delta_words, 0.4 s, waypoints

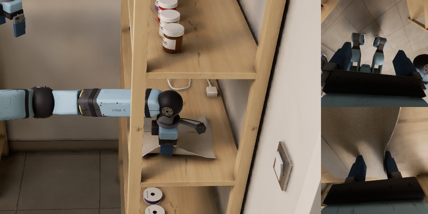R 80 1078 1256, 0 100 9, 4 9 -100, 43. L -449 871 1583, 0 100 0, 76 0 -64, 94. Camera 2002, 4 60 80, 100 -6 0

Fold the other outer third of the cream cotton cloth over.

R right 2 down 2 near 10 tipnear 2 close 20 L right 0
